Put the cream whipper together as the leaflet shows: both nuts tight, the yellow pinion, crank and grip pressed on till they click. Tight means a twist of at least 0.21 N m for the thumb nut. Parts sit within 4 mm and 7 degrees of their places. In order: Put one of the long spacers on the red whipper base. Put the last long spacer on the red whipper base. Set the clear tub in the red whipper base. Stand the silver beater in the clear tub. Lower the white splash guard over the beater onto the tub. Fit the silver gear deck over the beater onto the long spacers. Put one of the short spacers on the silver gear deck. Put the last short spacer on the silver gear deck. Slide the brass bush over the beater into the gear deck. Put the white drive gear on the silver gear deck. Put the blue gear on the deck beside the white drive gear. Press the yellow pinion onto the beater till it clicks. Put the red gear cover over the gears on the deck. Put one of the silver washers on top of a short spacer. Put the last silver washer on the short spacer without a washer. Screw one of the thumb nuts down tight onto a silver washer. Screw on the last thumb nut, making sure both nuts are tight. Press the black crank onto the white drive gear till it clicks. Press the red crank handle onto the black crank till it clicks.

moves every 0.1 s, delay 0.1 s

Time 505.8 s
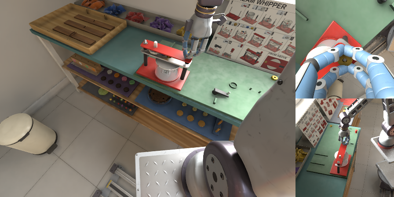C556 R544587366498600501525501403000t521495646i518503646m482507647r482500644e547468290 E495556

R501499500500499500500i500464473m500461471r500531476
R501499500500498500500t498518489i500475483m500470480r500522485
R501498500500497500500t498502497i500496496m500490493r500501498
R500498500500494500500t499490501i500511501m500506499r500486503
R500495500500476500500t499489501i500514502m500509500r500483503
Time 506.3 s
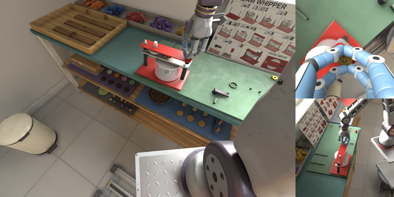C556 R544587366498600501529501404000t520494646i518503645m482506646r482499644e547468290 E495556

R500493500500456500500t499489501i500515502m500511501r500482503
R501495500500447500500t499495500i500509501r500488501
R500498500500445500500t499499500i500503500m500502500r500497500
R500500500500445500500r500502500
R500500500500445500500i500499500
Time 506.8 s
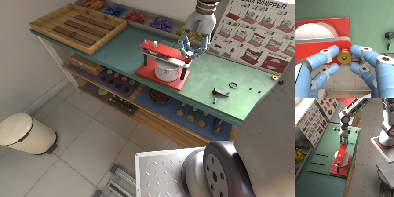C556 R544585366498600499591501458018t518484646i518517646m482517646r482481646e547468289 E495556

R500500500500445500500
R500500500500445500500
R500500500500445500500
R500500500500445500500
R500500500500445500500
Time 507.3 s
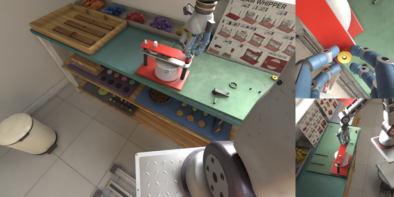C556 R545585366500600498582501557016t518484646i518516646m482516646r482484647e546468290 E495556

R500500500500445500500
R500500500500445500500
R500500500500445500500
R500500500500445500500
R500500500500446500500
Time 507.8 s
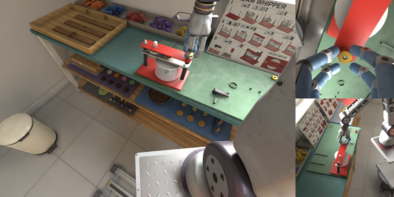C556 R544585366502600499493501600016t518484646i518516646m482516646r482484647e546468289 E495556

R500500500500446500500
R500500500500445500500
R500500500500445500500
R500500500500445500500
R500500500500445500500
